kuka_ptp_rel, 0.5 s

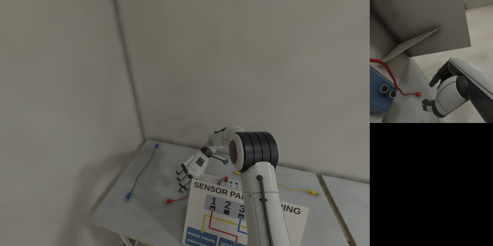R joints -15 48 85 -98 -119 43, 467 293 97, -22 51 -83, -93 13 33, 25, tips 22 34 176, 21 99 178, 9 62 106, -14 57 94, -31 56 84. Torso joints 532. Base. Camera 27 178 815, 79 19 -58, 24 -97 0

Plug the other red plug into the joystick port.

PTP_REL {A1 -4.49, A2 -0.94, A3 3.45, A4 -6.10, A5 4.03, A6 -28.77}
GRIP(25.2)
